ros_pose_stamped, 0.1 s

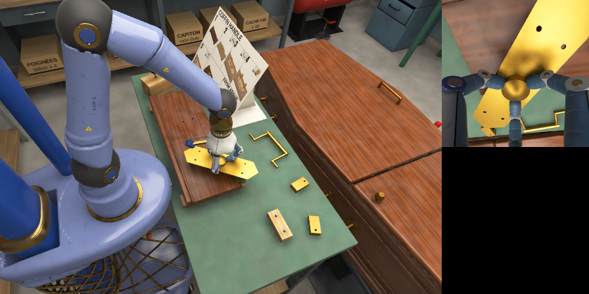R 392 -11 83, 1 -1 -100, 64 77 0, 33, tips 0 -24 133, 22 13 133, -21 12 132. Base. Camera 187 -467 809, 25 56 -79, 92 -38 2
pose: {position: {x: 0.3920, y: -0.0108, z: 0.0830}, orientation: {x: 0.339, y: 0.941, z: -0.002, w: 0.004}}
gripper: {position: 0.0331}
thumb: {thumb_x: 0.0000, thumb_y: -0.0244, thumb_z: 0.1326}
index: {index_x: 0.0215, index_y: 0.0127, index_z: 0.1328}
middle: {middle_x: -0.0211, middle_y: 0.0118, middle_z: 0.1324}
base: {forward: 0.0000, left: 0.0000, turn_left: 0.000}

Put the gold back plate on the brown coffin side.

pose: {position: {x: 0.3829, y: 0.0383, z: 0.0847}, orientation: {x: 0.467, y: 0.885, z: 0.000, w: -0.001}}
gripper: {position: 0.0183}
thumb: {thumb_x: 0.0000, thumb_y: -0.0076, thumb_z: 0.1216}
index: {index_x: -0.0024, index_y: -0.0005, index_z: 0.1148}
middle: {middle_x: 0.0020, middle_y: -0.0003, middle_z: 0.1145}
